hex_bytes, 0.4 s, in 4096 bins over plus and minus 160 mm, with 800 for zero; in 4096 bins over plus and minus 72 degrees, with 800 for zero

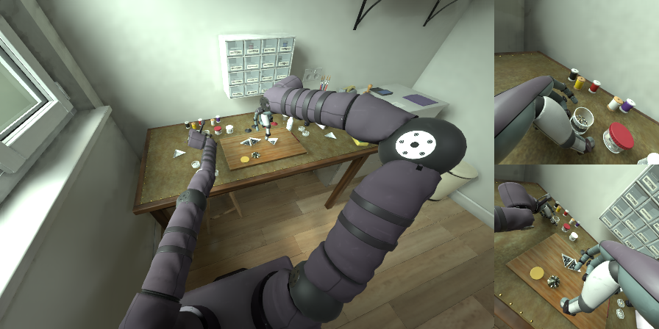R 68 434 631, 1 100 0, -47 0 88, 39, tips 15 3 140, 15 81 141, 7 35 80, -9 32 70, -22 32 62. L -265 603 868, 35 56 75, 90 0 -43, 49, tips 15 3 140, 15 -87 141, 7 -35 79, -9 -32 69, -22 -32 62. Camera 628, 0 71 70, 100 0 0

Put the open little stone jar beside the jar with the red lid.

801801800800800800A7880080080080080080080080080080080080080080080084C8015EE80080080091B8008008008008008008008008008008008008027FB80D
